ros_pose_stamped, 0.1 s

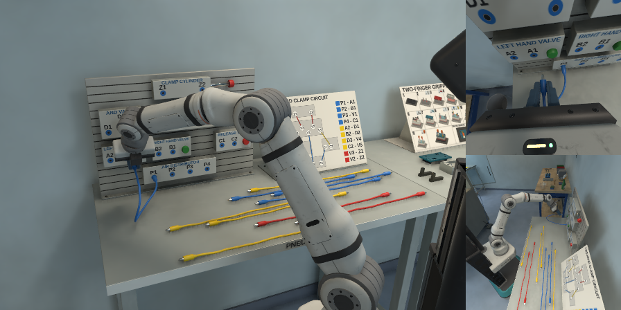R 697 -289 150, 35 -53 -77, -83 -56 0, 12. Base. Camera 149 679 606, 22 -90 -37, -97 -24 0
pose: {position: {x: 0.6967, y: -0.2893, z: 0.1503}, orientation: {x: 0.830, y: -0.443, z: 0.299, w: 0.161}}
gripper: {position: 0.0124}
base: {forward: 0.0000, left: 0.0000, turn_left: 0.000}

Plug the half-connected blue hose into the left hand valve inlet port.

pose: {position: {x: 0.7129, y: -0.2911, z: 0.1511}, orientation: {x: 0.835, y: -0.432, z: 0.302, w: 0.157}}
gripper: {position: 0.0005}
